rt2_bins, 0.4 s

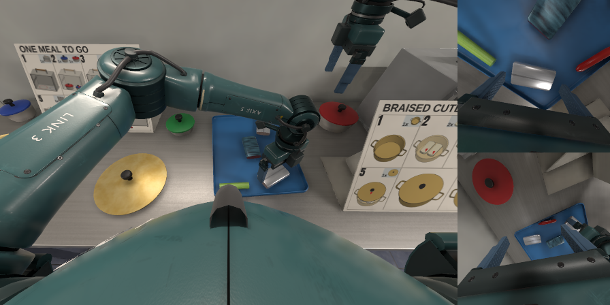R 540 -287 251, 0 0 -100, -99 15 0, 106. L 374 -146 49, 1 0 -100, 52 -85 0, 110. Base. Head 0 52. Camera 104 0 476, 62 0 -79, 0 -100 0

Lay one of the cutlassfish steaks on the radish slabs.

0 128 128 128 128 128 128 10 127 129 110 128 130 128 0 128 128 128 128 128
